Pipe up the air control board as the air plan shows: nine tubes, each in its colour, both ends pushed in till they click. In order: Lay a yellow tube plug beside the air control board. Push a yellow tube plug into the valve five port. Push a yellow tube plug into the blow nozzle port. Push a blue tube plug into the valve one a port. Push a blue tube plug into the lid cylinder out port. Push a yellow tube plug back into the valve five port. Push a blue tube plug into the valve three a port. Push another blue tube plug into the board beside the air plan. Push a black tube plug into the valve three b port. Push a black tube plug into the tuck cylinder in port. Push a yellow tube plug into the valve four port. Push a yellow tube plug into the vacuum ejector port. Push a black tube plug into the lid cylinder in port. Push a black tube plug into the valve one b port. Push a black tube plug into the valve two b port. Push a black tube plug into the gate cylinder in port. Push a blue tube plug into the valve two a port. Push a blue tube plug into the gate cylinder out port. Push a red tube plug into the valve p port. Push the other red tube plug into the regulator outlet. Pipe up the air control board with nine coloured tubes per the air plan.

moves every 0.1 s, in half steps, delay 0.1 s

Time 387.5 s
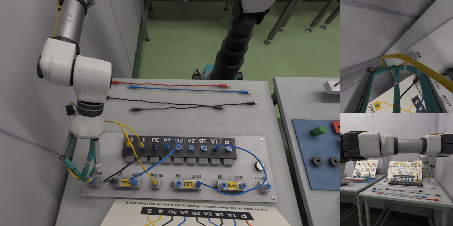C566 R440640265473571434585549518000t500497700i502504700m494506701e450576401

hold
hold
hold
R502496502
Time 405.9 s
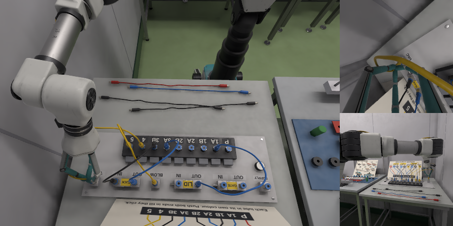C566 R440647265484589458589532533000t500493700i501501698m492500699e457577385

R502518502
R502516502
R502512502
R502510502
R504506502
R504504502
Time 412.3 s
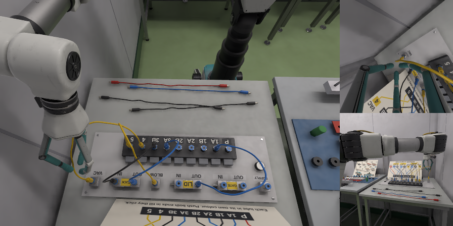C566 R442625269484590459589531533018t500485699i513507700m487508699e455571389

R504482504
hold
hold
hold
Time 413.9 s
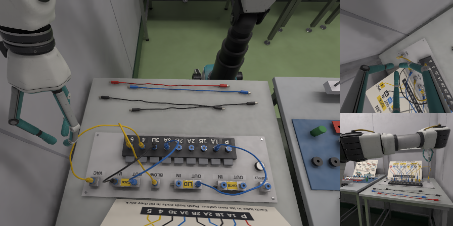C566 R444597285482591464584533542018t500485699i513507700m487508699e453565396

R514510608526474515500
R514528604530470516500
R515540600530470518500
R512546592530470518500
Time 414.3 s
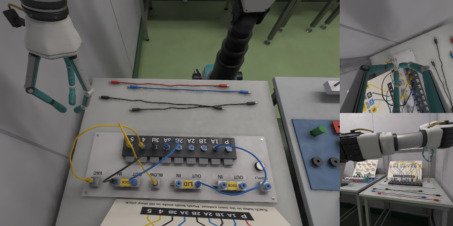C566 R445599303479594474574533559018t500485699i513507700m487508699e449566406

R510546584530470518500
R512546574532470518500
R512548568532470518500
R511550560530470518500
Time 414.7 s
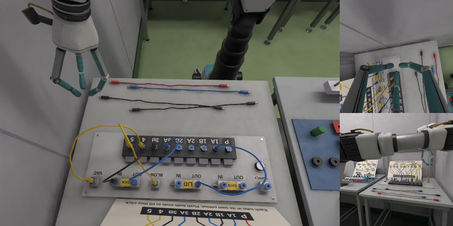C566 R446608317472595486558529576018t500485699i513507700m487508699e448569411

R510550555530470518500
R508550549530468516500
R507552547530470518500
R505554543528470517500
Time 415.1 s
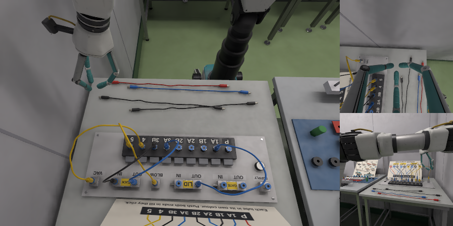C566 R447616327464593496541520589018t500485699i513507700m487508699e447571414

R505554543528470517500
R505556541530470518500
R506558539530470518500
R506560533530470518500
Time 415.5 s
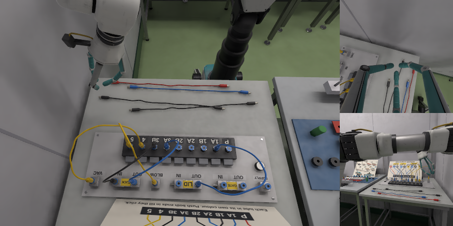C566 R446626334454589504523507597018t500485699i513507700m487508699e447573415

R507560529528470517500m501500500
R505558527528468517500
R505556525528468517500i499500499m500499500
R507558525530470518500t500501500i499500500m500499500
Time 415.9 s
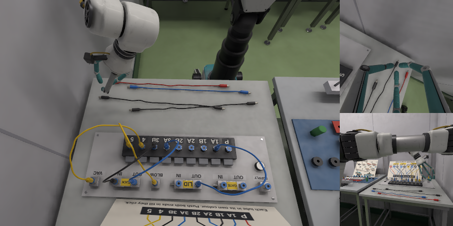C566 R446635338445583509508494600017t500485699i513507700m487508699e447574414

R507560523528470517500
R506566519528470517500
R502570514528470517500i499499500
R497572512524474515500m501500500
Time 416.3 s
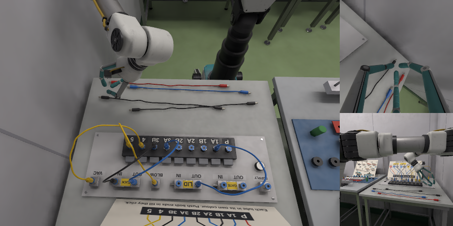C566 R446645342435575512492477597016t500486699i512507700m487507699e448575411

R489572507519480510500e505506476
R483562506511486507500
R483548504507490505500
R488528503
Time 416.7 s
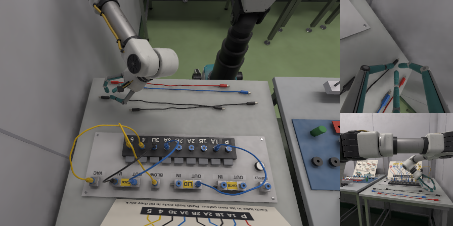C566 R444657343428568512482464592015t500486699i512507700m488507699e449577407

hold
hold
hold
hold
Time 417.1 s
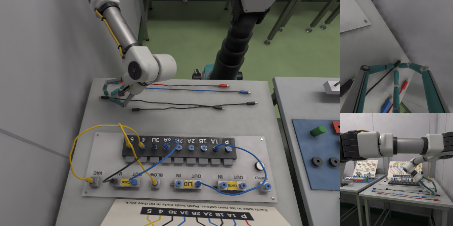C566 R443661343427567511480463591015t500486699i512507700m488507699e449577406

R504500502
R502504502
R502508500
R502510500500502500500
R502512500
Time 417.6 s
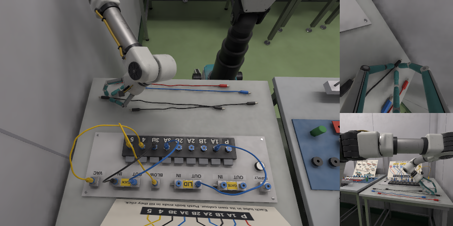C566 R443662343427567511480463591015t500486699i512507700m488507699e449578405

R504510500
R502506500
hold
R502500502
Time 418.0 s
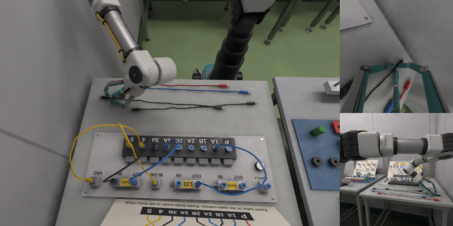C566 R443664343427567512480463591015t500486699i512507700m488507699e449578404

R502500502
R504502502
hold
R502502502
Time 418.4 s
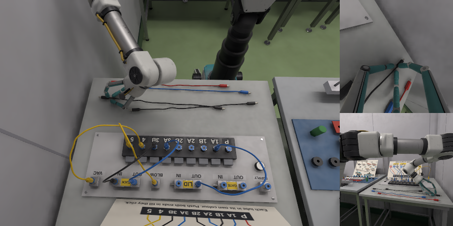C566 R443664343427567512480463591014t500486699i512507700m488507699e450578404

R502496502
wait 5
R502500502t500503501i496498500m503498501
R502502502t500504500i495497500m503498500
R502504502t500505500i495497500m504497500
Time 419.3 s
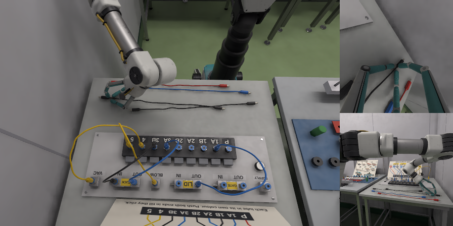C566 R443664343427567512480463591010t500488700i510505700m489506700e450578404

R502504502t500506500i495497500m505497500
R500504502i495497500
R500504502t500505500i495497500m504497500
Rt500506499i494496499m505496499
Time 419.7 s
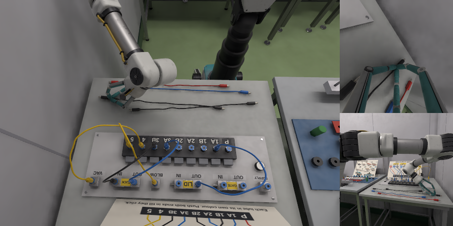C566 R443665343427567512480463591001t500494700i505503700m493505700e450578404

Rt500506499m506495499
Rt500507499m502497499
Rt500509496i488492494m511492495
Rt500516493i478486489m520486490
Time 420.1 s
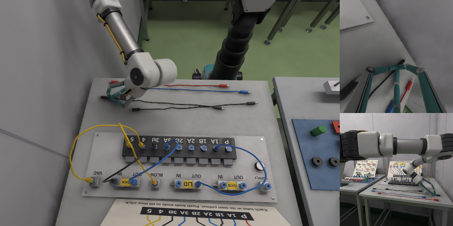C566 R443665343427567512481463591000t500496700i504504701m494506701e450578404

Rt500521490i472482484m527482486
hold
hold
R502492504
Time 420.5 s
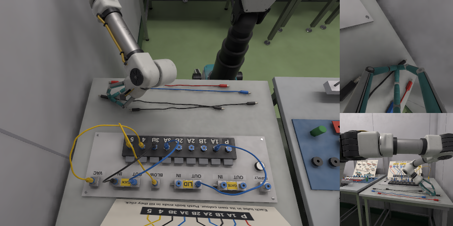C566 R443665343427567512481463591000t500497699i503504701m495505700e450578404

R504482502
R504472502
R506468503t500515494i480486490m519487491
R506466503t500510496i486490493m512491494
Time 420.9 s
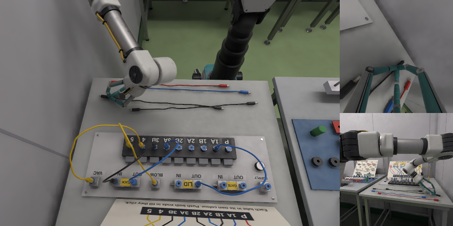C566 R443663343427567512480463591000t500497699i503504701m495505700e449578404

R506468501
R506466501m513491494
R506468501
R506476501
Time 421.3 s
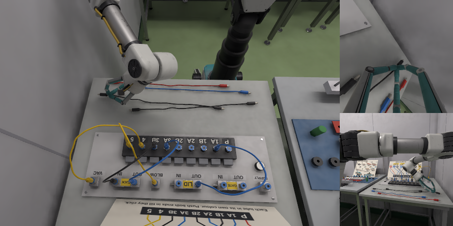C566 R444657343427568512480463591000t500496699i503504701m495505700e449577406

hold
hold
hold
hold
R508482499496504500500
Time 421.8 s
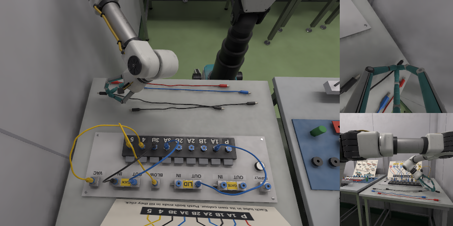C566 R444656343427567512480463591000t500496699i503504701m495505700e449577406

R515466496490510497500
R525444491485516494500
R531428490479522492500
R538420486475526491500
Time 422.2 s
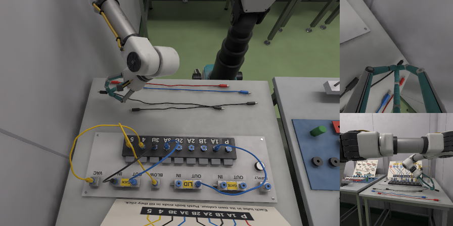C566 R446650342429570512485468594000t500496699i503504701m495505700e449576406

R542416483473528491500
R548422481473530491500
R551428480473530491500
R553436480473530489500
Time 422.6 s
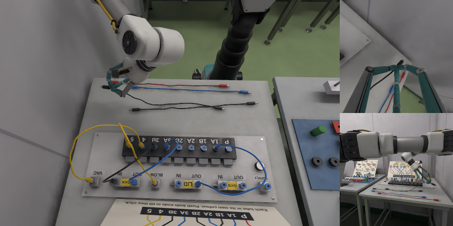C566 R454638339436576512499484599000t500496699i503504700m495505700e450573404

R553440480473530489500
R554442482471530489500
R554446482471532491500
R554450482473530491500e510462485
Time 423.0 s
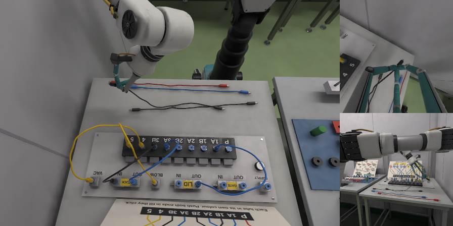C566 R461629336442581510514497599000t500496699i503504700m495505700e451570401

R554452482473530489500e510464485
R556454482473530489500
R556458482471530489500
R557460480471530489500
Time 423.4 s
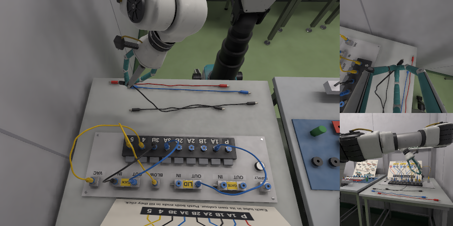C566 R472621332449586506533513593000t500496699i502504700m495505700e453563397

R557464480471530489500
R557466480473530489500
R555468480473530489500
R555468478473530489500
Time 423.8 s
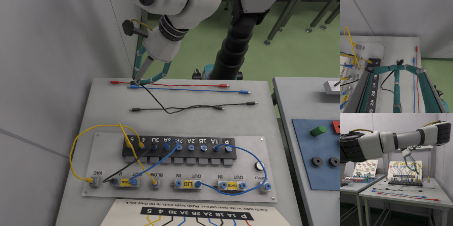C566 R480616328455589500548524584000t500496699i502504700m495505700e454561394

R555468478471530489500
R555470476471530489500
R555472476471530489500
R557472476471530489500
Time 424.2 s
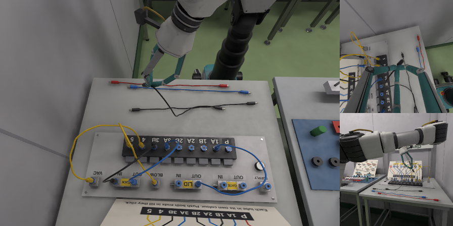C566 R490611323461592492565534568000t500496699i502504700m495505700e457558390

R559472479471530489500
R559474477471530489500
R557476474471530489500e517482478
R556478472471530489500
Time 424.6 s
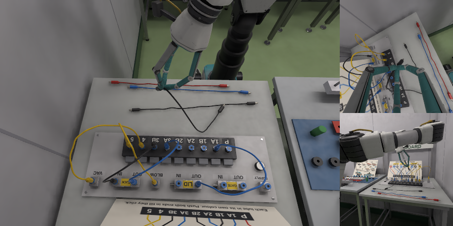C566 R500607319465592483578539549000t500496699i502504700m495505700e460555385

R554480470471530489500
R552484468471530489500
R551488464471530489500
R549492457473528489500
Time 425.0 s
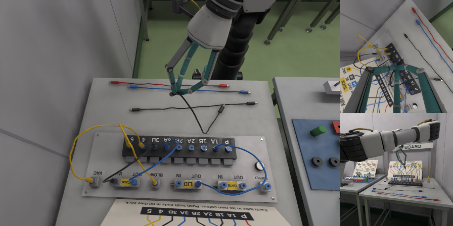C566 R509604313467591474587540528000t500496699i502504700m495505700e463553380

R548498453473528489500
R547504443473528491500
R546512433473528491500
R545522423473526491500
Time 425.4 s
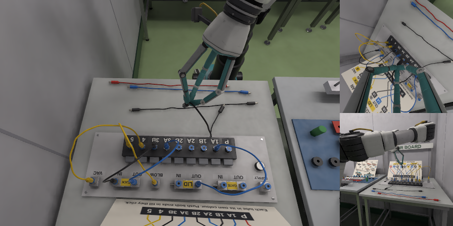C566 R516604304467588466593537506000t500496699i502504700m495505700e469552373

R544530416475526491500e538506452
R536538416475526491500e538510454
R528544419475524491500e533516460
R512554427481516494500t500513496i484488493m515489493e522524470
